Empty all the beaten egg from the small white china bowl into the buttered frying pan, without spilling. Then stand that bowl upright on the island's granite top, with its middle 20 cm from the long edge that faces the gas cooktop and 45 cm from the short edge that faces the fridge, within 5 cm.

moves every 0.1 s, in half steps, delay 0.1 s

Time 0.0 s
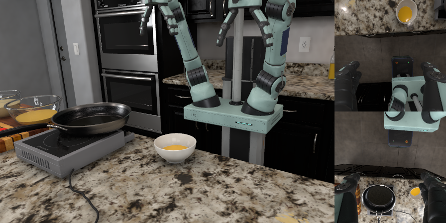C517 R486506577500600500581500442152t500408677i515590678m485590678e508485648 L566517506500600500419500558152t500592677i515409678m485409678e620487565

hold
Lt500502499i500498499m500498499
Lt500510494i500490495m500490495
Lt500520487i500480489m500480489
Lt500524482i500476484m500476484
Lt500520484i500481486m500481486
Li500488491m500488491
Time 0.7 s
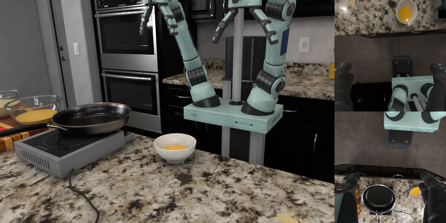C517 R486506577500600500581500442152t500408677i515590678m485590678e508485648 L566517506500600500419500558152t500613663i515390667m485390667e620487565

R500500500 L500500500t500503497
Lt500500499
hold
L500502500
L499504499499502501500
L497508497497504506500
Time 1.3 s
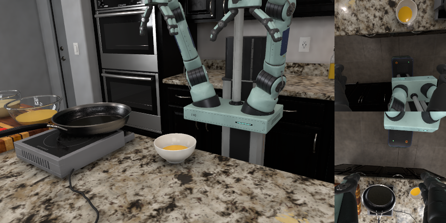C517 R486506577500600500581500442152t500408677i515590678m485590678e508485648 L565518506500600500419500558152t500619656i515381660m485381660e620487565

L496514493496504507500
L495520491494506508500
L490524490491510511500
L489526488491510514500
L490528487491512517500
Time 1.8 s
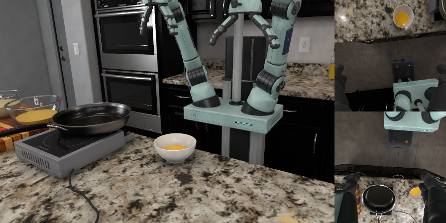C517 R486507577500600500581500442152t500408677i515590678m485590678e508485648 L563523504492600495423497564152t500619656i515381660m485381660e626486566

L489534486488514519500
L486540483487514521500
L486542483487514521500
L485544481485516522500
L484546480485518522500
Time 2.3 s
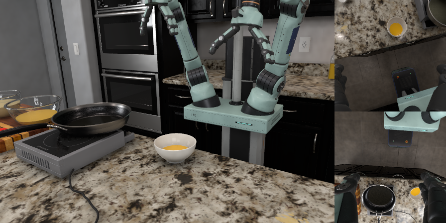C517 R486506577500600500581500442152t500408677i515590678m485590678e508485648 L559533499475596487433492574152t500619656i515381660m485381660e637484570

L484546480484518524500
L484548480485516525500
L484548480485516525500
L485548478484518524500
L484550477484518524500
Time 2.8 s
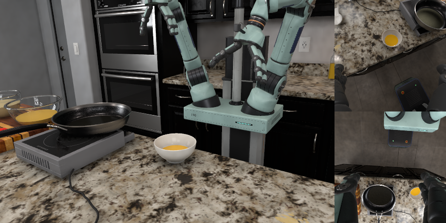C517 R486506577500600500581500442152t500408677i515590678m485590678e508485648 L554546493453586481447490585152t500619656i515381660m485381660e645484573

L484550477485518525500
L485548478484518524500
L486546480485516522500
L486546480487514521500
L486544480487514521500
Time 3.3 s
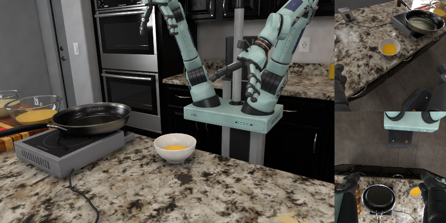C517 R486506577500600500581500442152t500408677i515590678m485590678e508485648 L549558488434572479464493593152t500619656i515381660m485381660e647485571

L488538481488514519500
L488534484488512517500
L489530486490510515500
L492526488493510513500
L495522489494508511500
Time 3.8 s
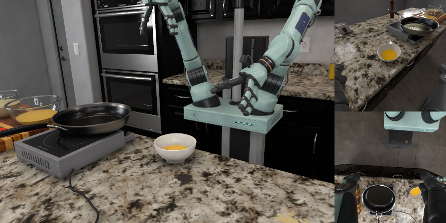C517 R486506577500600500581500442152t500408677i515590678m485590678e508485648 L545568483422559481475498597152t500619656i515381660m485381660e647488563

L496516493494504508500
L496510496497502506500
hold
hold
hold
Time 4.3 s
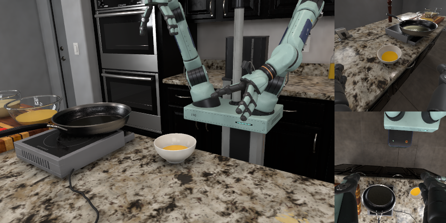C517 R486506577500600500581500442152t500408677i515590678m485590678e508485648 L544571482418555482478500598152t500619656i515381660m485381660e647491558

L499500501
L497502500
L493506498t500499501i500501500m500501500
L487508498499502499500
L482510495t500498502i500502501m500502501
L478514494500500497500
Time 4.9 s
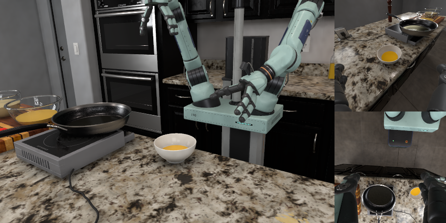C517 R486506577500600500581500442152t500408677i515590678m485590678e508485648 L543571482418555482478500598152t500619656i515382660m485382660e646492557

L473518492i500502501m500502501
L468520492502500496500i500501501m500501501
L465522492502500496500t500496502i500504502m500504502
L462524492502498496500t500498502i500502501m500502501
L461526490500498494500t500498502i500502502m500502502
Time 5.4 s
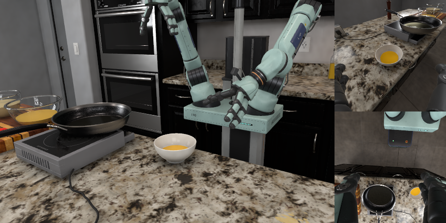C517 R486506577500600500581500442152t500408677i515590678m485590678e508485648 L536576480420557483479500598152t500617658i515384661m485384661e640494551

L455526490t500503499i500501500m500501500
L452528490500500494500t500499502i500502501m500502501
L454530489t500498501
L454528489502500496500t500492505i500505503m500505503
L455528490500500494500t500498502i500499500m500499500
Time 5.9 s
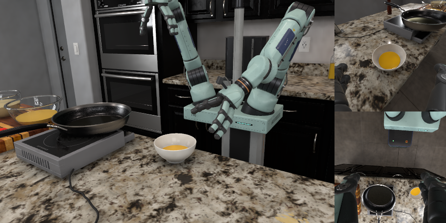C517 R486506577500600500581500442152t500408677i515590678m485590678e508485648 L523584477423561484479500598152t500615661i515387663m485387663e631499545

L455528490500498494500t500497503i500502501m500502501
L458528490500498494500t500503498
L459528492t500499500i500498498m500498498
L461526490500500497500t500500501i500501501m500501501
L463522491500500494500t500499501i500502501m500502501
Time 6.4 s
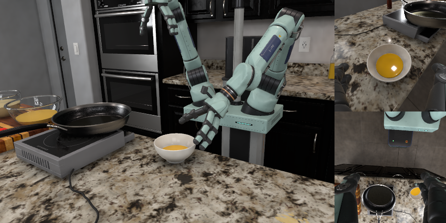C517 R486506577500600500581500442152t500408677i515590678m485590678e508485648 L511592474426565484479500598152t500612662i515389664m485389664e618504540

L468520492t500501499i500502501m500502501
L470518495500500497500t500494503i500507504m500507504
L478516494t500499501i500499500m500499500
L479512495500498497500t500496503i500502501m500502501
L486508497t500503499i500499500m500499500
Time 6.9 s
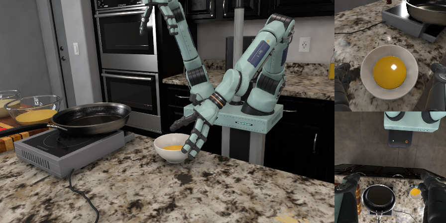C517 R486506577500600500581500442152t500408677i515590678m485590678e508485648 L504598472428567485479500598152t500609664i515393666m485393666e609509538

L492504500t500499501i500501501m500501501
Lt500496502i500504502m500504502
L499500499t500498501i500501501m500501501
Lt500496502i500502501m500502501
Lt500493504i500505503m500505503
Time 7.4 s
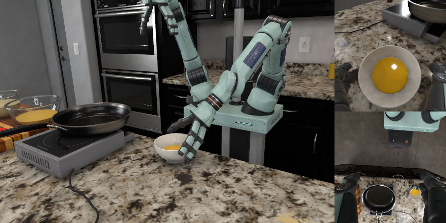C517 R486506577500600500581500442152t500408677i515590678m485590678e508485648 L501599471429568484478500598152t500607666i515395668m485395668e606510538

Lt500502499i500499500m500499500
Lt500501500i500502502m500502502
Lt500501500
Lt500498502
Lt500496502i500505502m500505502
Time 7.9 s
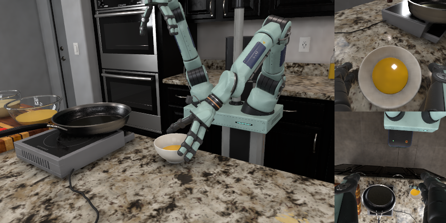C517 R486506577500600500581500442152t500408677i515590678m485590678e508485648 L501599471429568484478500598152t500606667i515396669m485396669e606510538

Lt500501500i500501501m500501501
Lt500499502i500502502m500502502
Lt500499502i500501502m500501502
Lt500498501i500501501m500501501
Lt500492504i500506503m500506503
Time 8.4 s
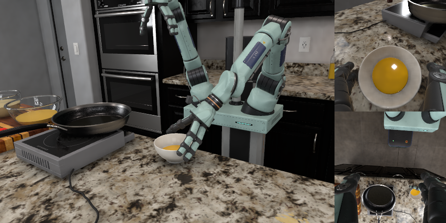C517 R486506577500600500581500442152t500408677i515590678m485590678e508485648 L501599471429568484478500598152t500603670i515399672m485399672e606510538

Lt500495503i500503502m500503502
Lt500496503i500505503m500505503
Lt500497502i500504503m500504503
Li500503501m500503501
Lt500491504i500507503m500507503
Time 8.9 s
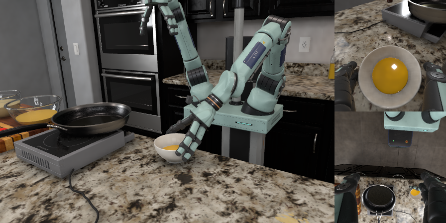C517 R486506577500600500581500442152t500408677i515590678m485590678e508485648 L501599471429568484478500598152t500597674i515404675m485404675e606510538

Lt500501499i500501500m500501500
Lt500497501i500504502m500504502
Lt500503499i500501501m500501501
Lt500497502i500503502m500503502
Lt500499501i500504502m500504502
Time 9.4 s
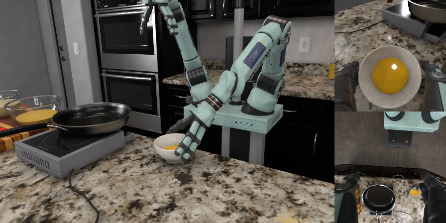C517 R486506577500600500581500442152t500408677i515590678m485590678e508485648 L501599471429568484478500598152t500594675i515409677m485409677e606510538

Lt500493503i500508502m500508502
Lt500497501i500503500m500503500
Lt500496501i500501500m500501500
Lt500490503i500506502m500505502
Lt500481505i500514504m500514504
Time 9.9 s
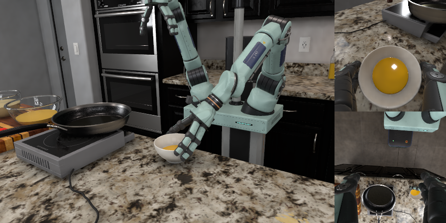C517 R486506577500600500581500442152t500408677i515590678m485590678e508485648 L501599471429568484478500598152t500588678i515414679m485414679e606510538

Lt500484504i500513503m500513503
hold
Lt500484504i500515504m500514504
Lt500481504i500518504m500517504
Lt500478505i500520505m500520505
Lt500476504i500522504m500522504
hold
Li500523504
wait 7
R500496500 L501496501
R500484500e500484500 L501484501e501486499
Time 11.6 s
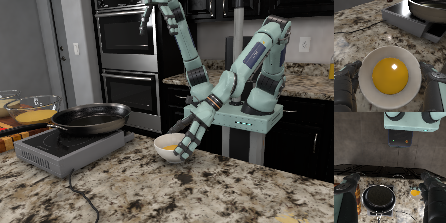C517 R486506577500600500581500442152t500408677i515590678m485590678e508485648 L501599471429568484478500598142t500582679i515417679m485417679e606510538

R500474500e499472501 L500472500e501474499
R501472501e497470503 L500466500e501472499
R500484503e499484501 L501480501e500484500
hold
hold
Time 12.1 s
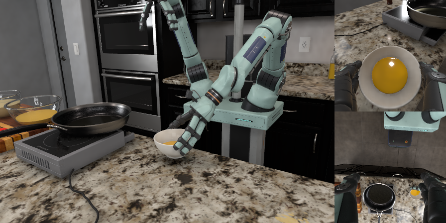C517 R486501577500600500581500442152t500408677i515590678m485590678e507480648 L501594471429568484478500598142t500582679i515417679m485417679e606505537

hold
hold
hold
R500494500e500492500 L501490501e500492500
R500480500e500480500 L501478501e500480500
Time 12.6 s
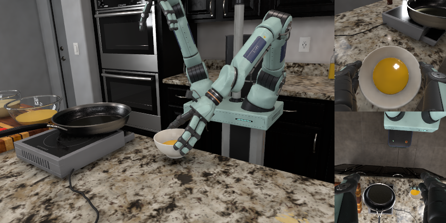C517 R486501577500600500581500442152t500408677i515590678m485590678e508480648 L501594471429568484478500598142t500582679i515417679m485417679e606505537

R501466501e500466500 L501462501e500466500
R501454501e503460494 L501450501e500456503
R500446500e506458489 L500444500e500452506
R500448500e506458492 L500446500e498454504
R501456501e501458499 L500454500e500456500
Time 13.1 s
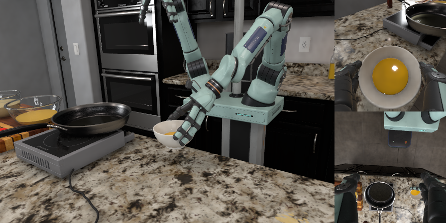C517 R486492577500600500581500442152t500408677i515590678m485590678e508472647 L501584471429568484479500598142t500582679i515417679m485417679e606496538

R501458501e503458500 L501456501e500458500
R499458501e500458500 L501458501e500458500
R500456500e501458499 L501454501e500456500
R500458500e499458501 L503456500e500458500
R501460501e497458503 L501456501e500458500
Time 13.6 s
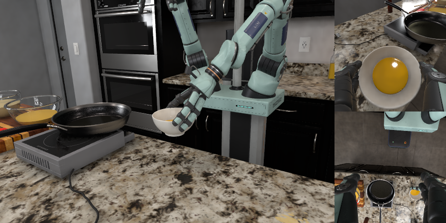C517 R486480577500600500581500442152t500408677i515590678m485590678e509460646 L501573471429568484478500598142t500582679i515417679m485417679e606484538

R500466503e493458510 L501466501e500462497
R500480503e491468511 L500478500e500474494
Le500492494
R500500500
hold
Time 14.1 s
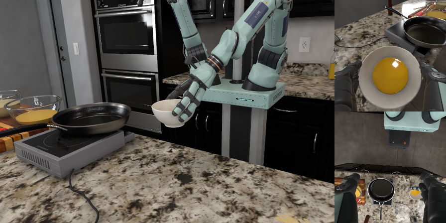C517 R485473577500600500581500442152t500408677i515590678m485590678e507452648 L501566471429568484478500598142t500582679i515417679m485417679e606477537

hold
hold
L500496503
R499498501 L497494503
R496498504 L494492506500502500500
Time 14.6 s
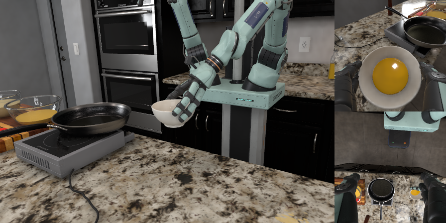C517 R486473577500600500581500442152t500408677i515590678m485590678e508452648 L501566471429568484478500598142t500582679i515417679m485417679e606477537

R494498506499500501500 L491490508
R490498507 L488490511
R488498508499502501500 L486488511
R487496510499502501500 L481488512500502500500
R487496510497502503500 L478486515
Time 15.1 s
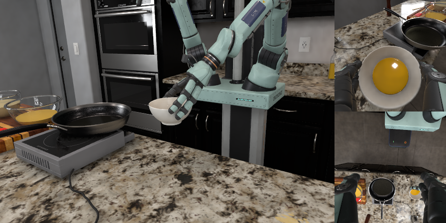C517 R483473578499600499581500441152t500408677i515590678m485590678e507452649 L498564473429568485479500598142t500582679i515417679m485417679e605476539

R483496511 L477486516
R481496512497500503500 L475486518499502501500
R481496512497502503500 L473486518
R480496514497502503500 L471488519500502500500
R478494515496502501500 L470488520
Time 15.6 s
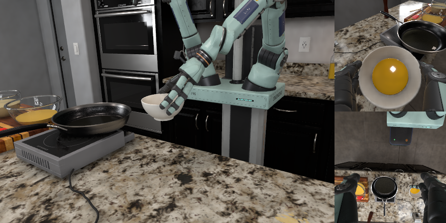C517 R479472581497600497580500440152t500408677i515590678m485590678e506452653 L491562478428568486481500598142t500582679i515417679m485417679e601476541

R477494516496502501500 L468488522500502500500
R476494515497502503500 L465488522500504500500
R476494515496502504500 L465490522
R476494515 L465492525500502500500
R475492518496502504500 L464490526499502501500
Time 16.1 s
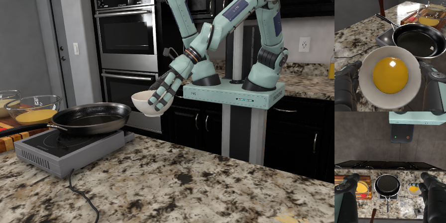C517 R472471584495600493579500439152t500408677i515590678m485590678e505451657 L482559483428568488484499599142t500582679i515417679m485417679e594476544

R474492516496502504500 L462490527499502501500
R474494516497502503500 L464492526500502500500
R473494515497502503500 L463494524500504500500
R474494516496502504500 L463494522
R474494516496502504500 L464496523499502499500
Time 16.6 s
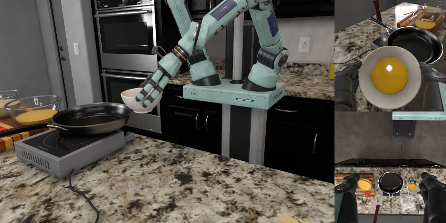C517 R465469588492599490578500438152t500408677i515590678m485590678e504451660 L472558490428568490486500599142t500582679i515417679m485417679e588477547

R475494518496502504500 L465496525497502497500
R474494516 L464496526496504498500
R476496515497502503500 L465496525494504497500
R477496514496502504500 L467496523494502494500
R478494518496502504500 L465494525494502494500
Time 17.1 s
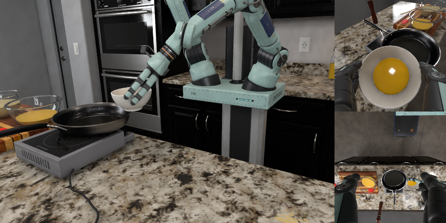C517 R458468592489599487577500436152t500408677i515590678m485590678e503451663 L462558496429570490489503599142t500582679i515417679m485417679e580479551

R478494518497502503500 L468496525492502494500
R478496512497502503500 L470496520490502493500
R481496509497500503500 L471496519492502491500
R481494512497500503500 L473494518492502494500
R484496512497502503500 L475496518492500494500
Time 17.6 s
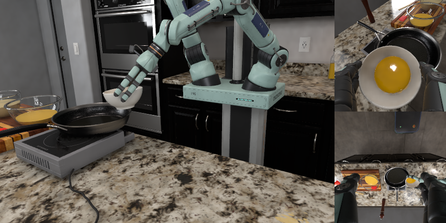C517 R452467596486598484576500435152t500408677i515590678m485590678e502451666 L453558502433574487491510599142t500582679i515417679m485417679e570481559

R486496511 L477496516490500493500
R487496510499502501500 L481496515492502491500
R487496507 L483496511493502493500
R491496505497500503500 L487498510493500496500
R494498506 L491496508494500497500
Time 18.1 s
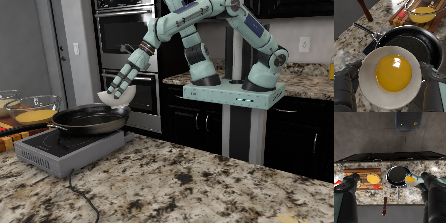C517 R448466598485597483575500434152t500408677i515590678m485590678e501451667 L447558506438577483494517598142t500582679i515417679m485417679e562484566

R497498506 L494496508
R497498503 L496496504497500497500
L499498499499500499500
hold
hold
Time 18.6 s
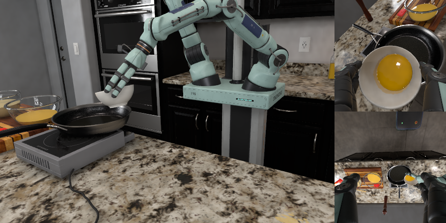C517 R446466599484597482575500434152t500408677i515590678m485590678e501451668 L445558507440578480494520598142t500582679i515417679m485417679e560485569

hold
hold
hold
L501496501
hold
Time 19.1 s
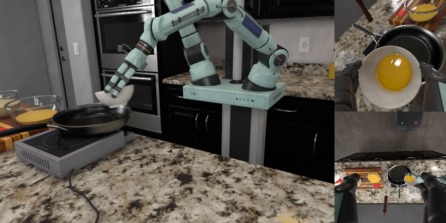C517 R446466599484597482575500434152t500408677i515590678m485590678e501451668 L445558507440577480494520598142t500582679i515417679m485417679e560485569

hold
hold
hold
hold
hold
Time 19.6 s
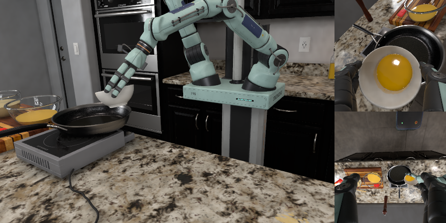C517 R446466599484597482575500434152t500408677i515590678m485590678e501451668 L445558507440577480494520598142t500582679i515417679m485417679e560485569

hold
hold
hold
L500496500499500499500
L500496500497502497500
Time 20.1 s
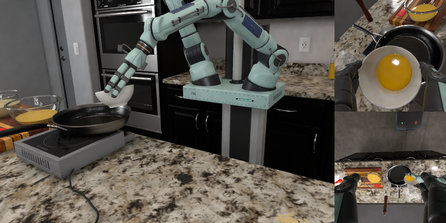C517 R446466599484597482575500434152t500408677i515590678m485590678e501451668 L445558507440577480494520598142t500582679i515417679m485417679e560485569

L499496501494504494500
L499496501492504494500
L496496501490504493500
L496496501490504493500
L496496501489506491500
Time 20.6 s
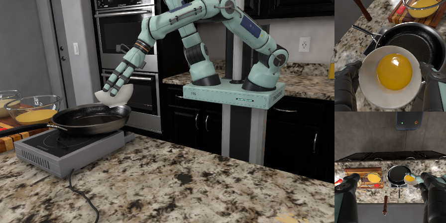C517 R446466599484597482575500434152t500408677i515590678m485590678e502451668 L445557507443579478498526597142t500582679i515417679m485417679e557487570

L496496501489506491500
L496496501489504491500
L496494501489504491500
L494496503489506491500
L496496501489506491500
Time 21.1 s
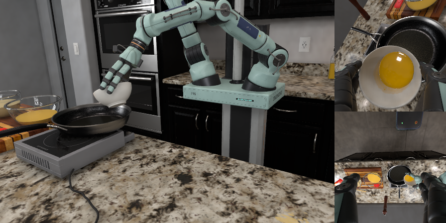C517 R446466599484597482575500434152t500408677i515590678m485590678e502451668 L443557507448581473505535594142t500582679i515417679m485417679e554490573

L496496501489506491500
L494496503489504494500
R501500501 L496498504490504495500
L497496503492504494500
L499496501493504496500
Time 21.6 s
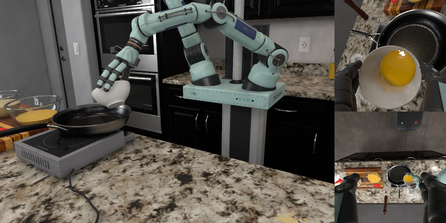C517 R446466599484597482575500434152t500408677i515590678m485590678e502451668 L442557507452582467513543589142t500582679i515417679m485418679e551493576

L499498501493502496500
L499498501494502497500
L497496503494504497500
L497496503494504497500
L497496503493504496500
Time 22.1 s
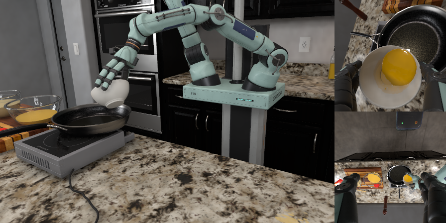C517 R446466599484597482575500434152t500408677i515590678m485590678e502451668 L441557507454581464517547586142t500582679i515417679m485418679e549495577

L497496503493504496500
L497496503494504497500
L499498501494504497500
L499498501494504497500
L497498503494504497500
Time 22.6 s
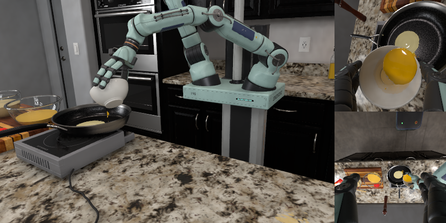C517 R446466599484597482575500434152t500408677i515590678m485590678e502451668 L440557508456581462522551583142t500582679i515417679m485418679e548496579

L497496503494504497500
L497496503493504496500
L499498501493504496500
L499498501494504497500
L499498501494504497500
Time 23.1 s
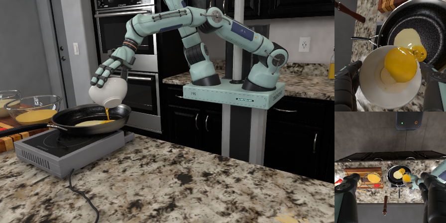C517 R446466599484597482575500434152t500408677i515590678m485590678e502451668 L439557508457580459527555579142t500582679i515417679m485418679e547498580

L497498503494504497500
L497498503494504497500
L497498503493504498500
L498498504493504498500
L498496504494504497500
